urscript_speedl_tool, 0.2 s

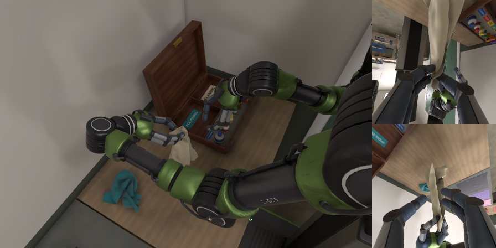R 53 664 522, -46 86 -22, 46 1 -89, 26, tips 0 -22 146, 12 21 147, -12 21 146. L -47 651 464, 88 47 1, -1 0 100, 0, tips 0 8 147, 12 -5 148, -12 -5 148. Base. Camera 983, -3 79 61, 100 3 0

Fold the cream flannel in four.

speedl(in_tool([0.094, 0.016, 0.101, 0.21, -0.46, 0.24]), a=5) # right
rq_move(202) # right
set_thumb([0.000, 0.000, 0.000]) # right
set_index([0.000, 0.000, 0.000]) # right
set_middle([0.000, 0.000, 0.000]) # right
speedl(in_tool([0.000, 0.000, 0.000, 0.00, 0.00, 0.00]), a=5) # left
rq_move(255) # left
set_thumb([0.000, 0.000, 0.000]) # left
set_index([0.000, 0.000, 0.000]) # left
set_middle([0.000, 0.000, 0.000]) # left
set_base([0.000, 0.000, 0.00])
